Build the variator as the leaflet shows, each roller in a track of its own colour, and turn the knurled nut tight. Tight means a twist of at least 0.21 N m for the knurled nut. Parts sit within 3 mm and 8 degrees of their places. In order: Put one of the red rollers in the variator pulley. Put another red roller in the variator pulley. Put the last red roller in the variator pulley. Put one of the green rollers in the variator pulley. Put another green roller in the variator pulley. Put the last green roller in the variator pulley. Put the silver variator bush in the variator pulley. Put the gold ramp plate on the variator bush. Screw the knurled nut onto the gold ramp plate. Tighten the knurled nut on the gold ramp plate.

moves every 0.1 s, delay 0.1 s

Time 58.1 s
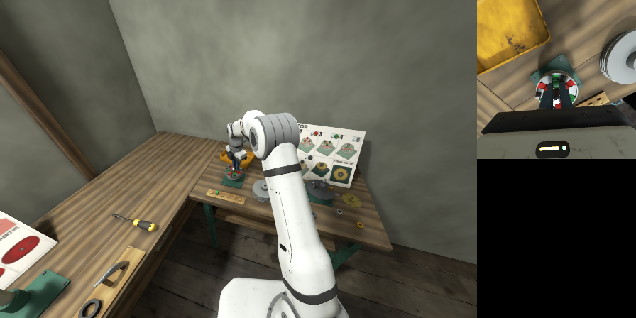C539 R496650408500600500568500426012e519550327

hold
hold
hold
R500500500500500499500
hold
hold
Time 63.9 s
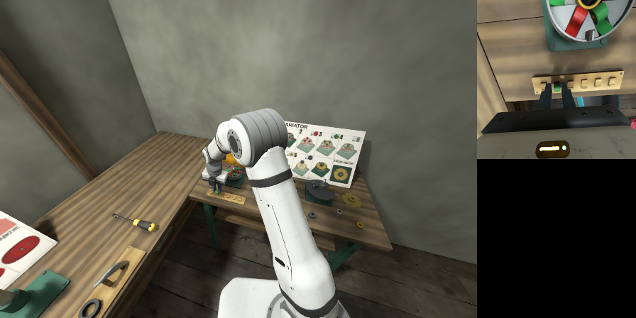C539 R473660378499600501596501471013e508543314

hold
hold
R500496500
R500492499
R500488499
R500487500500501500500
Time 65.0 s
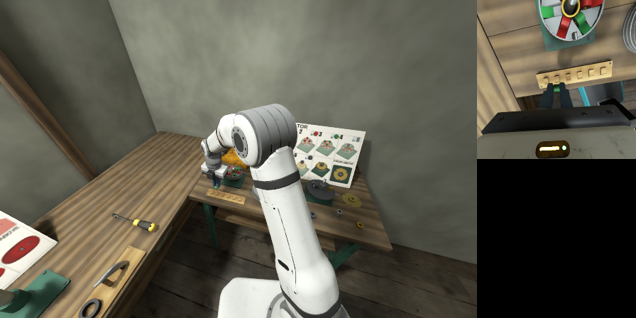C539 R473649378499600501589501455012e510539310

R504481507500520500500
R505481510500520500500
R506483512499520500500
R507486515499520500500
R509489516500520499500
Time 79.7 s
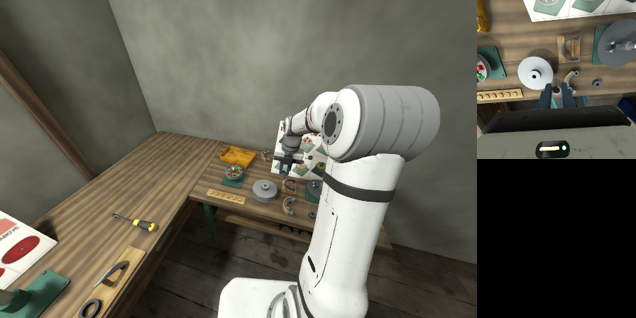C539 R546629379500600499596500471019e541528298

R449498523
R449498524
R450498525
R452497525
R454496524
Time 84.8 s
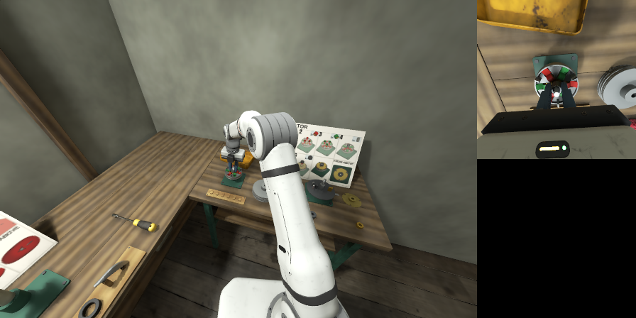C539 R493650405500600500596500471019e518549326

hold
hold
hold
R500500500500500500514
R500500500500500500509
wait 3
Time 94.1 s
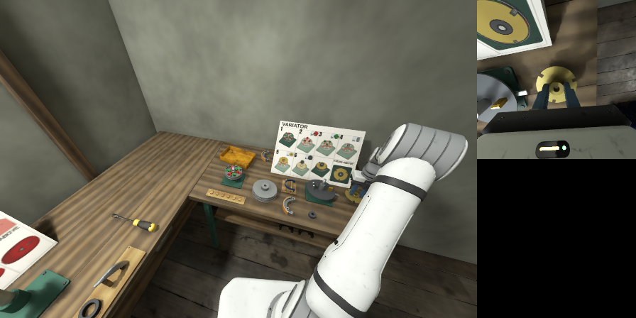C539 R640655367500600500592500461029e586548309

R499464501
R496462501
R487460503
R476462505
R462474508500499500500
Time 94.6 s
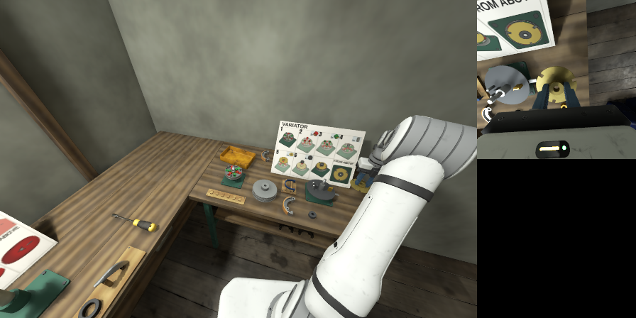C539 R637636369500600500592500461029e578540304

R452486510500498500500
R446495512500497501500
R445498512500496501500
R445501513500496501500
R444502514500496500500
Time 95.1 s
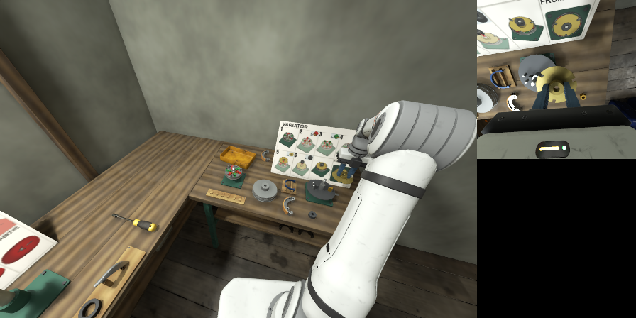C539 R612631374500600500594500466029e565534303

R443502514500496500500
R444502514500496500500
R445501514500496501500
R445500515500496501500
R446500515500496501500
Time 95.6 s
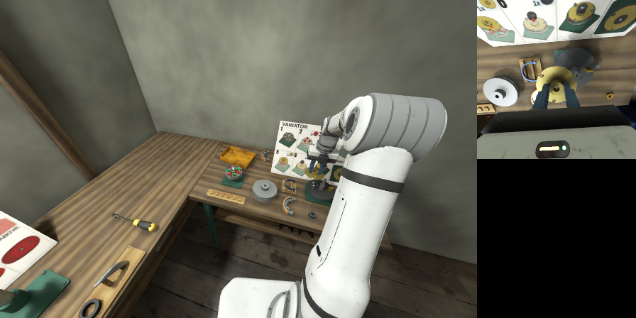C539 R583632382500600500596500472029e554532304

R446500515500496500500
R445501515500496500500
R442501514501496501500
R442501513501496501500
R444500513500496500500
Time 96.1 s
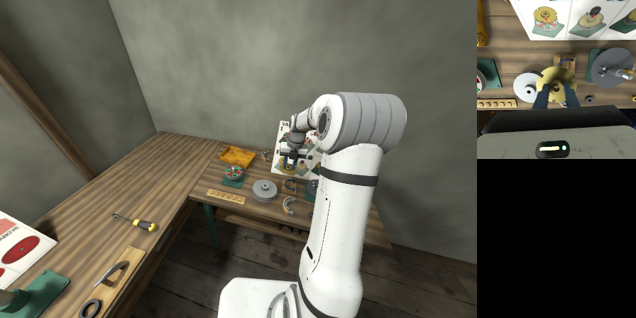C539 R554632390500600500598500479029e543533307

R444499513500496500500
R443498513500496501500
R443497512500496501500
R445498513500496501500
R449499513500496500500
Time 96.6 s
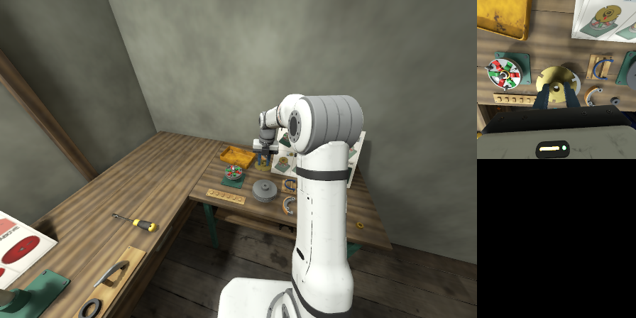C539 R525632397500600500599500486029e532536313

R453499512500496500500
R457499511501496501500
R462499509500497501500
R468500507500498500500
R472503507
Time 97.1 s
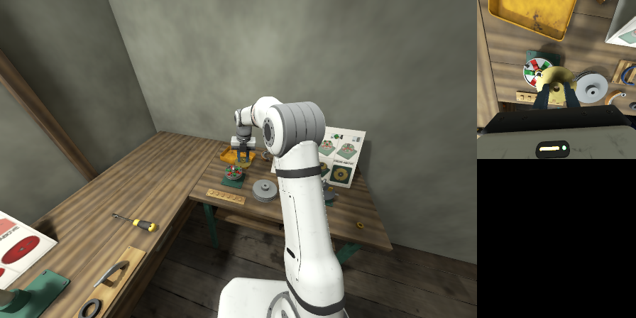C539 R502632403500600500600500492029e523542319

R478509504
R484513502
R491514500
R496512500
R498508499
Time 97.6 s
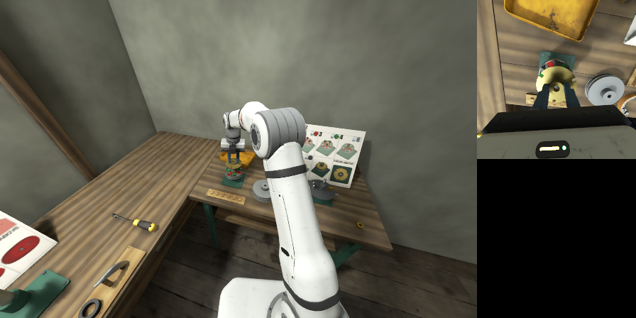C539 R493637404500600500600500493029e519545322

R499505498
hold
hold
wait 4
R500500500
R500501501
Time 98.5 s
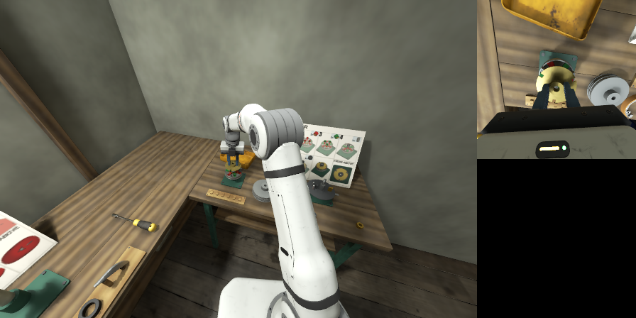C539 R493639404500600500600500493029e518545322

R500503501
R501504501
R501504500
R501503500
R500503500
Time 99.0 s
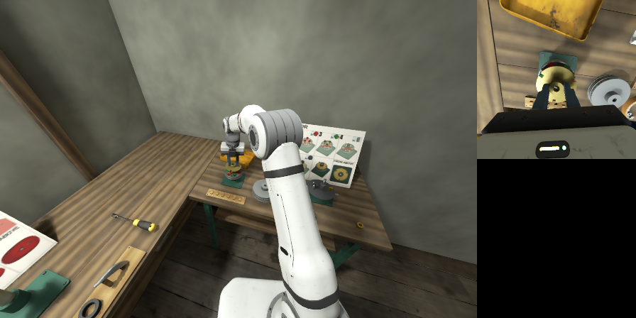C539 R493642404500600500600500493029e518546323

R500504499
R500505499
R500505499
R500505500
R500505500
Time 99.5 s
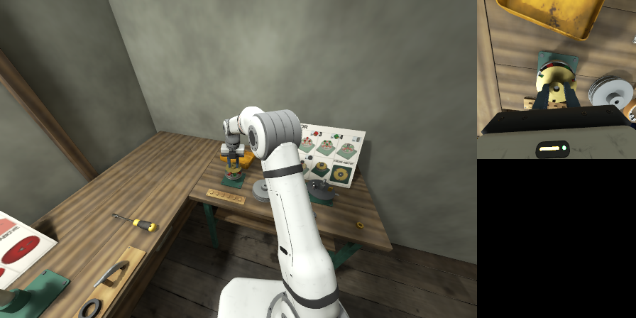C539 R493644404500600500600500493029e518547324

R500505500
R499505500
R499505500
R499505500
R499504500
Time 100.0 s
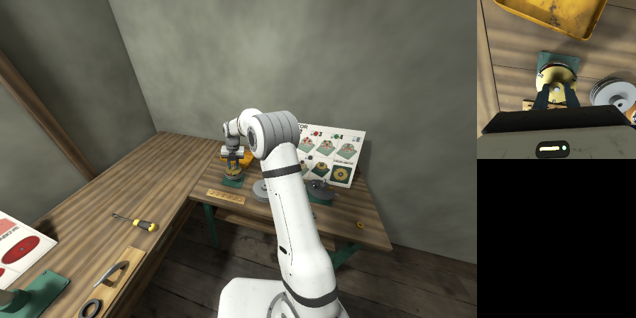C539 R493647404500600500600500493029e518548325

R499503500
R500502500
R500502500
hold
hold
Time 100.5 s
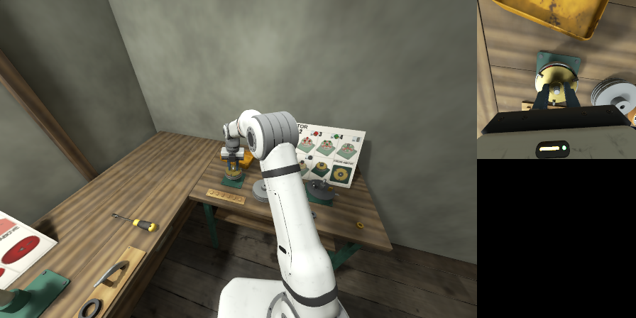C539 R493649404500600500600500493029e518548325

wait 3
R500500499500500500515
hold
R500500500
hold
R500500500
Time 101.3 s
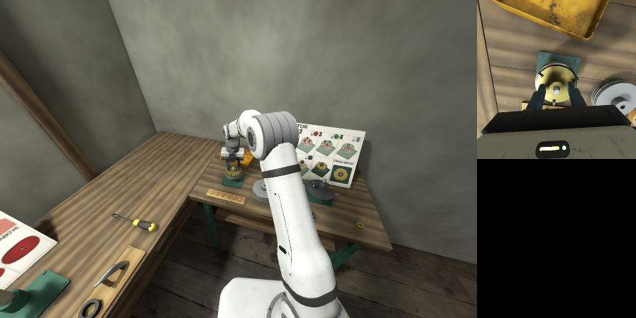C539 R493649404500600500600500493044e518548325

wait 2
R500497500
R500493500
R500488500
R500484500
R502477500
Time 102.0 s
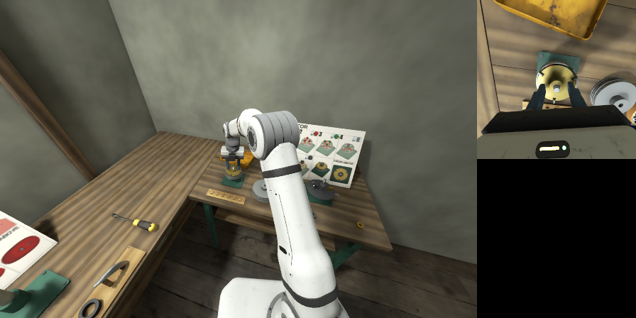C539 R493645404500600500600500493044e518547324

R506473498
R516476491
R526485484
R534493480
R538499478
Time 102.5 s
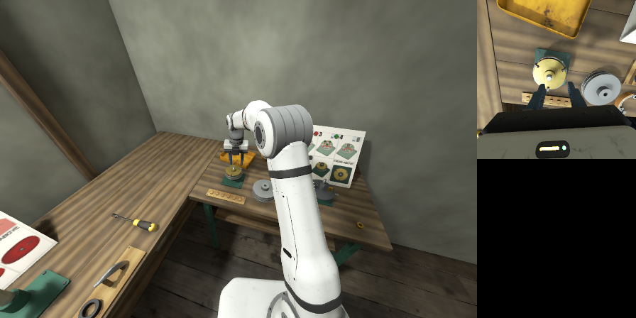C539 R501635400500600500600500493044e524539316

R542501475
R544501474
R547501472
R548502471
R548501469
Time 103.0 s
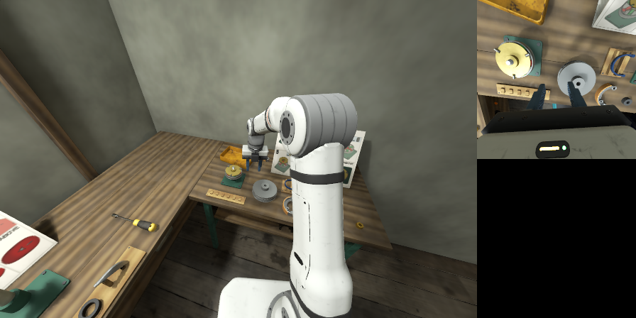C539 R523636386499600500600501493044e534531305

R547500468
R548499468500501500500
R549499469
R549500469
R548501470
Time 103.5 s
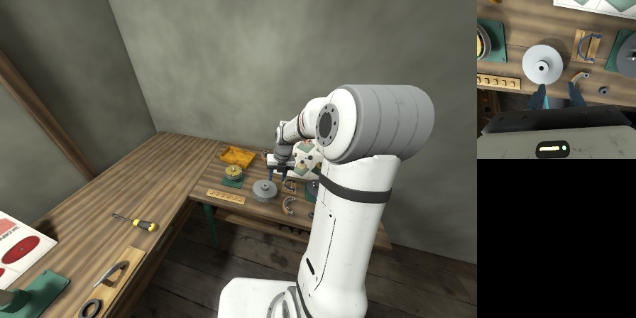C539 R548636370499600501600501492044e542525292

R549501471
R549502472
R549504472
R547509472
R540520476
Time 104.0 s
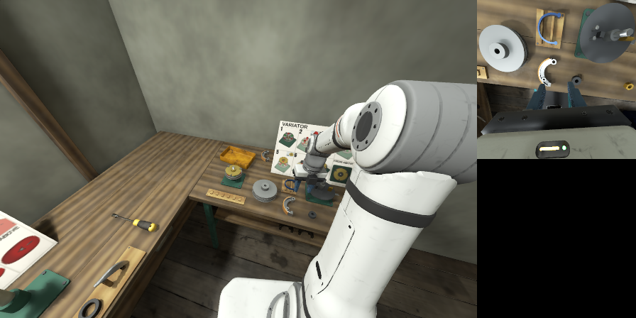C539 R573638355499600501600501492044e549523284

R531531482
R519535489499501499500
R509532494
R502527497500500499500
R500522499
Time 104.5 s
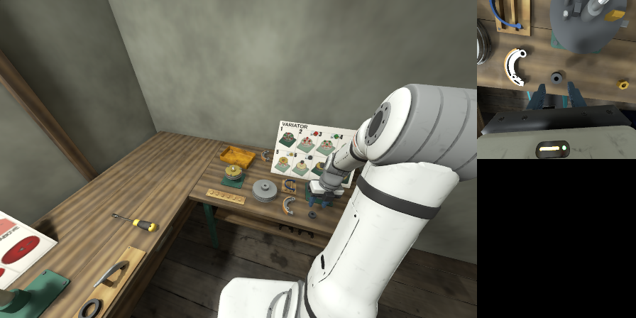C539 R584653347499600500600501491044e556527291

R500515499
R500509499
R500504500
hold
hold
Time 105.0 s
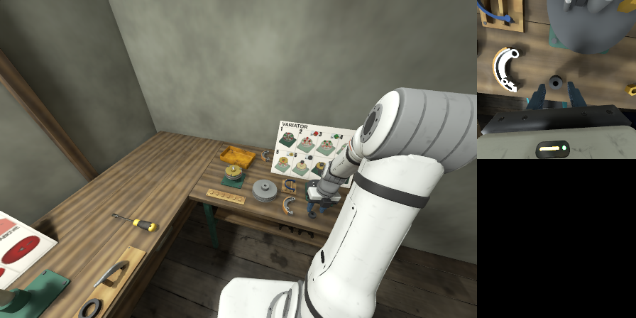C539 R584659347500600500600500492044e557528294

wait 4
R500502499
R500504499
R500508499
R499511499
R499513498
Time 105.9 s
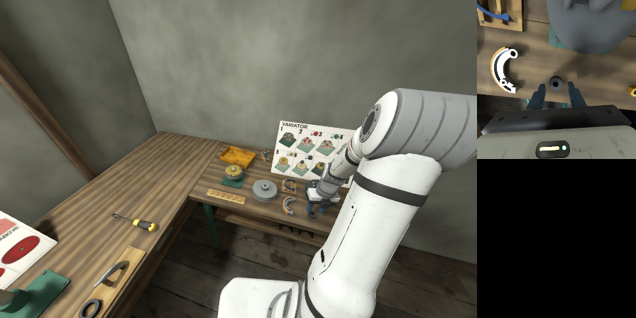C539 R584661347500600500600500492044e558529296

R499513499
R500511499
R500507500
R500503500
hold
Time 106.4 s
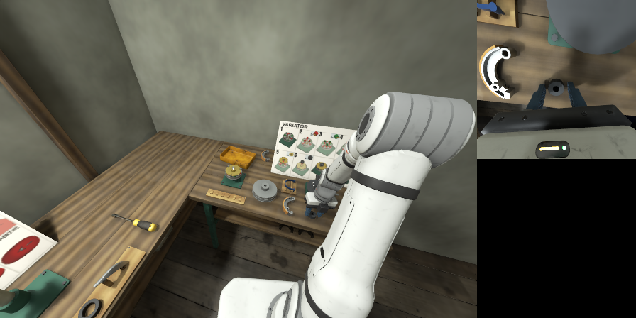C539 R584666347500600500600500492044e560531300

hold
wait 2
R500500499500500500460
R500500499500500500460
R500500500500500500460
R500500500500500500464
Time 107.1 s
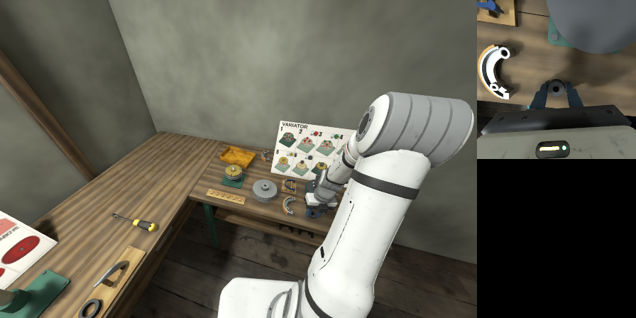C539 R584667346500600500600500492031e560531300

hold
R500500500
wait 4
R500495500
R499489499
R500483500
R501478501
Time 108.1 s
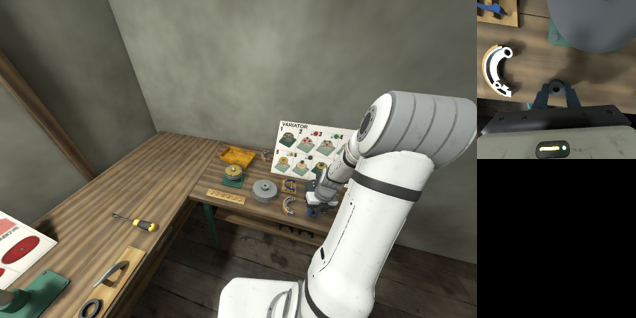C539 R583663346500600501600500492031e558529297

R500474500
R499469499
R496464500500499500500
R493461504500498500500
R482462510500496500500
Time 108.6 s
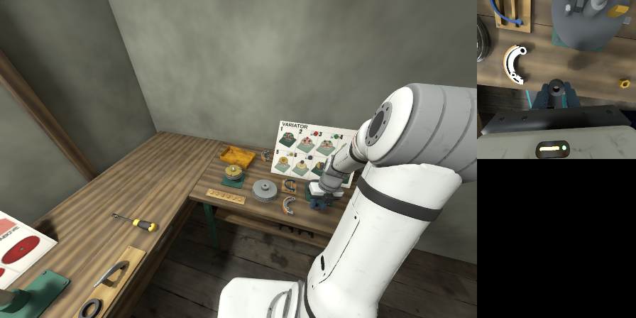C539 R582646347500600501600500493031e552524286

R470467516499494500500
R459478523499493500500
R454488529500492501500
R451495532500492501500
R451497532500492501500
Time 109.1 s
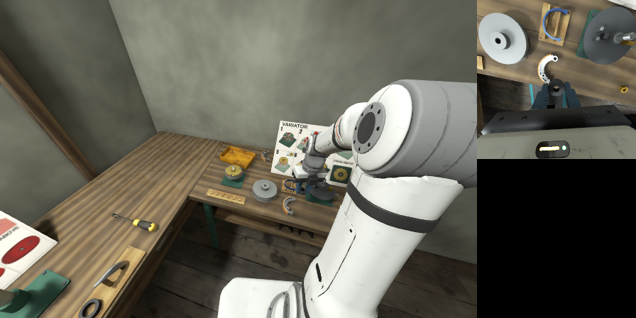C539 R562636359500600500600500505031e545524285

R451498532501492501500
R451498532501492501500
R450497532500492500500
R449497531500492500500
R450499530500492501500
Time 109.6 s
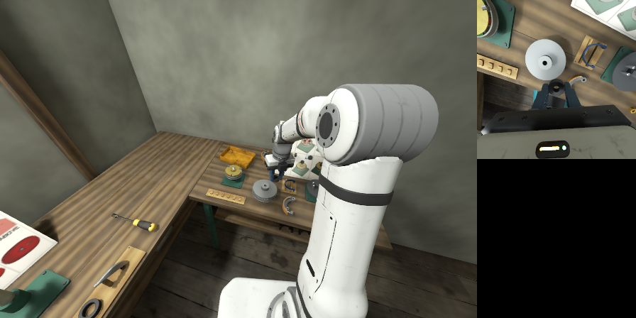C539 R537634375500600500598500519031e538527296

R452500530501492501500
R452500530500492501500
R451499529500492501500
R453499528500492500500
R456500527501492500500
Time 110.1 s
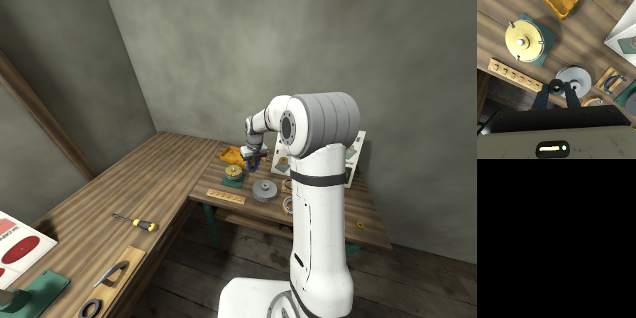C539 R512634391500600499594500533031e528534309

R459500525501492501500
R463501523501493501500
R470505519500496500500
R477510515500498500500
R487514510
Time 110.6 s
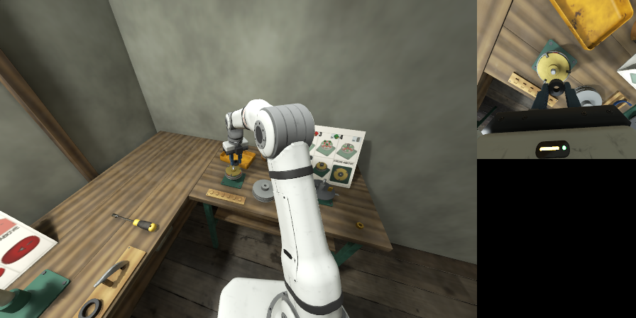C539 R495636402500600500591500542031e520543319

R494515506
R498512503
R500508501
hold
hold
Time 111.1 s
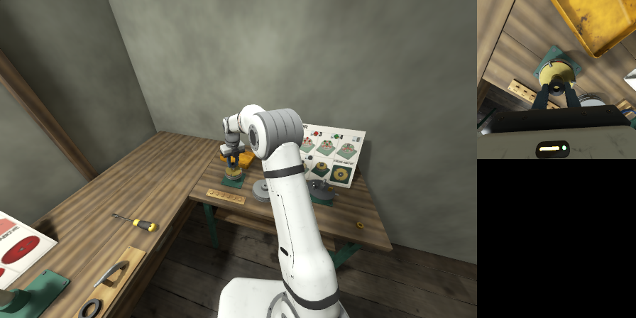C539 R493641404500600500591500542031e518546322

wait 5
R500500500
R500500501
R500501502
R500501501
R500501500
R501501500
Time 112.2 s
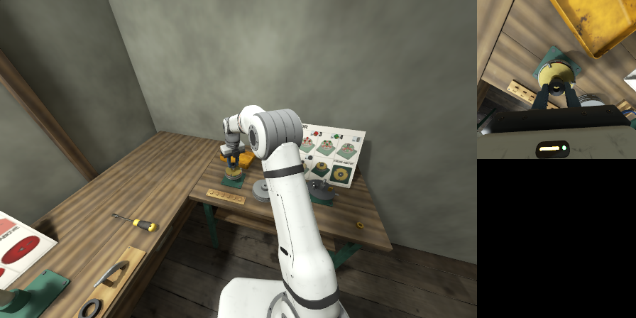C539 R493642404500600500591500542031e518546323

R501501500
R500501499
R499501499
hold
R500501500
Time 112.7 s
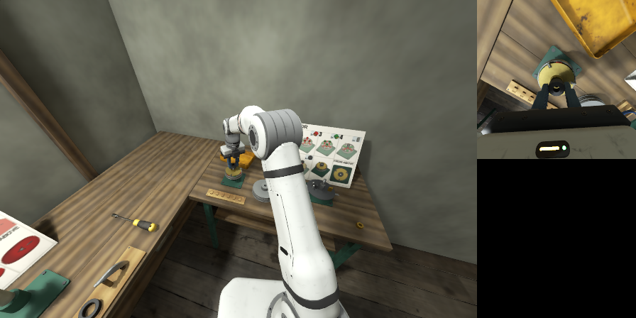C539 R493643404500600500591500542031e518546323

hold
R500501500
hold
R499501500
R499501500
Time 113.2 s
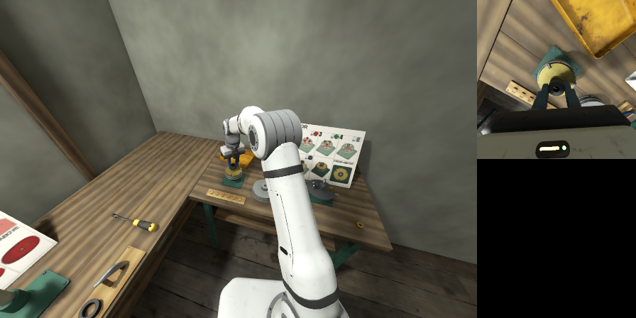C539 R493643404500600500591500542031e518546323

hold
R499501500
hold
hold
hold
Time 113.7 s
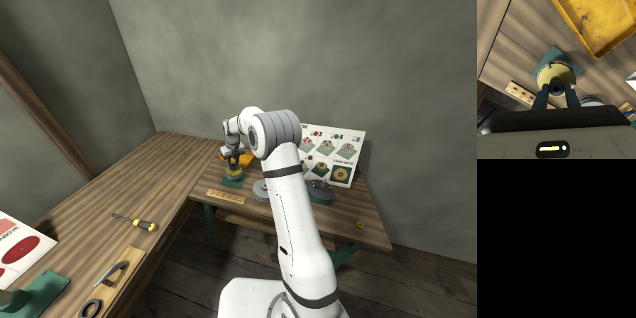C539 R493644404500600500591500542031e518547323

hold
R499500500
R499501500
hold
R498501500
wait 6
R499502500
R499501500
hold
hold
hold
hold
hold
R499501500500500500505
hold
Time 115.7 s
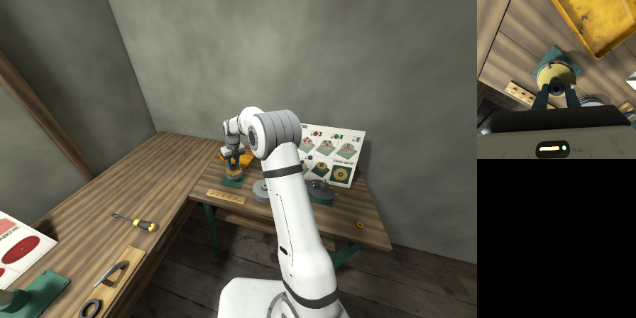C539 R493644404500600500591500542031e518547324

hold
hold
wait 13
R499501500500504500500
R499501500500510500500
R499501500500514500500
